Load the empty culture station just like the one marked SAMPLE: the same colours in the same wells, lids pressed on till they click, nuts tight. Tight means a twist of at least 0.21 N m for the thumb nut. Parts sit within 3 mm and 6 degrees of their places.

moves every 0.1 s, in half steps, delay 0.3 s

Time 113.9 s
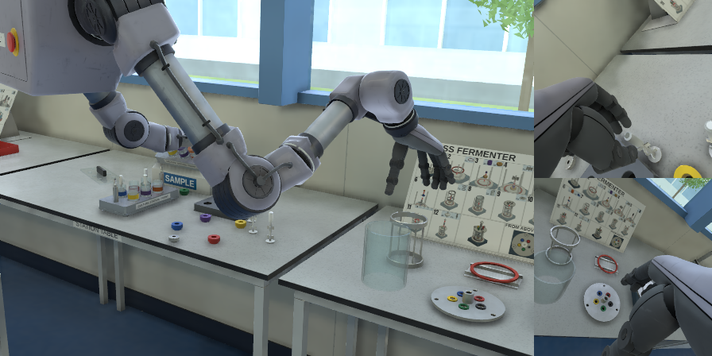C516 R573581527500600500584500554096t515488623i526605624m505606625r484606622l460602603e491569474 L490634676506600504414507449024t514473624i522433625m505434625r489460566l473462560e412571606

L500500500
hold
Lt501498500i500502500m500501500
Lt501495500i499505500m500505500
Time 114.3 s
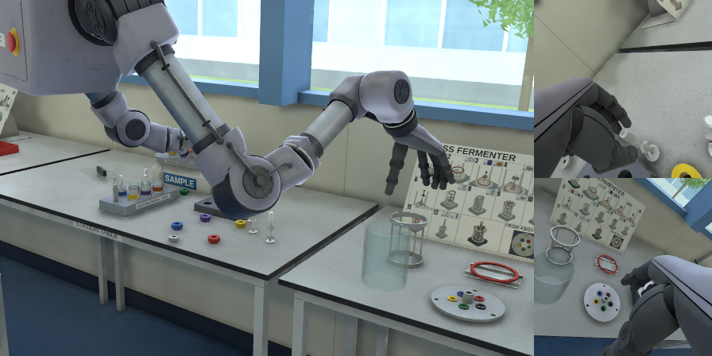C516 R573581527500600500584500554096t515488623i526605624m505606625r484606622l460602603e491569474 L490636676506600504414508449024t514473624i522433625m505434625r489460566l473462560e412570606

Li499505500
Lt500496500i499506500m500505500
Lt500496500i499506500m500505500
Lt500496500i499506500m500505500
Lt500496500i499506500m500505500
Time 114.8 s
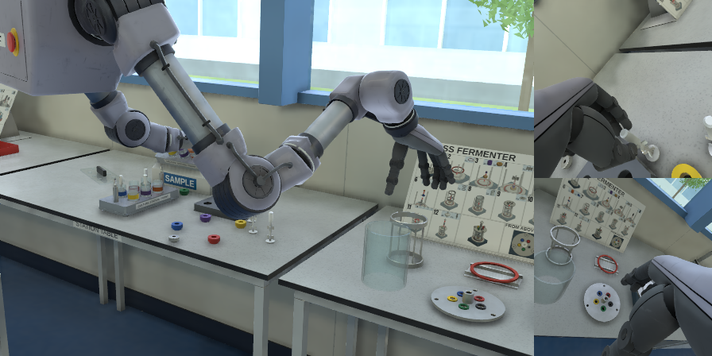C516 R573581527500600500584500554096t515488623i526605624m505606625r484606622l460602603e491569474 L490636676507600504414508449017t515469624i522438626m505437625r489460566l473462560e412570606

Lt500501500i500501499m500505500
L500500500500502500500m500505500
L500498500t500497499i500504499m500501500
L500492500t501491498i499506499m500501499r500500499l500500499
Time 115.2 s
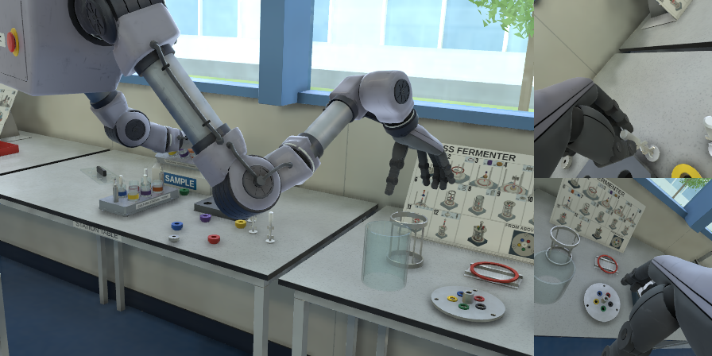C516 R573581527500600500584500554096t515488623i526605624m505606625r484606622l460602603e491569474 L490636676507600504414508449008t515466625i521443626m505443625r489460566l473462560e412570606

L500480500t501487497i499508498m500502498r500500497l500500497
L500470498t502485495i499510496m500504497
L500466500t502487496r500500497l500500497
L502470500t503487496i499512496r500500497l500500498
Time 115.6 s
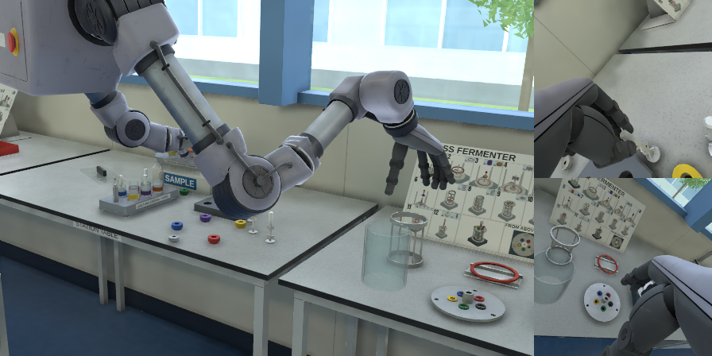C516 R573581527500600500584500554096t515488623i526605624m505606625r484606622l460602603e491569474 L490635676507600504414508450006t515466624i521444626m505447625r489460566l473462560e412570606

L502482502m500501500l500500498
L500492500r500500497l500500498
hold
L500500500r500499497l500499498
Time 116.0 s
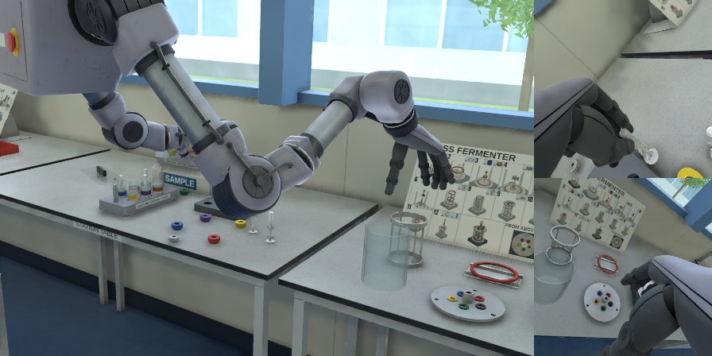C516 R573581527500600500584500554096t515488623i526605624m505606625r484606622l460602603e491569474 L490629676507600504414508450002t514463624i521443626m505449623r489460562l473462556e411571605

L498498502
L485490507
L467482516500500498500r500499498l500499498
L444478528
